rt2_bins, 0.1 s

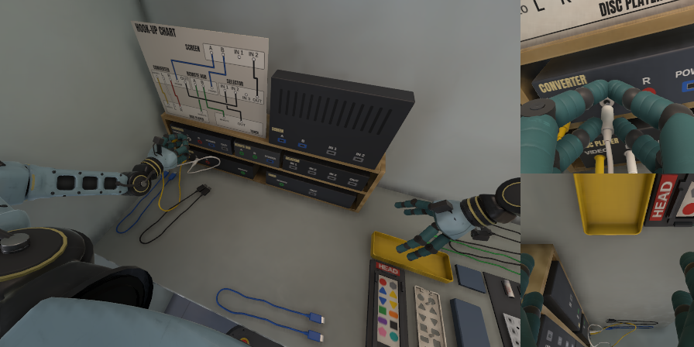R 515 -192 922, -4 50 -87, -100 -8 0, 112, tips 19 -66 131, 19 66 131, -19 66 131, -19 -66 131. L 511 516 955, 99 11 -14, 7 -97 -24, 0, tips 19 6 129, 19 -5 130, -19 -11 131, -19 12 131. Base. Head 26 49. Camera 123 35 1430, 59 29 -75, 43 -90 0

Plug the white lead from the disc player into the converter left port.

0 128 128 128 128 128 128 0 128 128 128 128 128 128 128 128 128 128 128 128 128 128 128 128 128 128 254 128 128 128 128 128 128 128 128 128 128 128 128 128 128 128 128 128
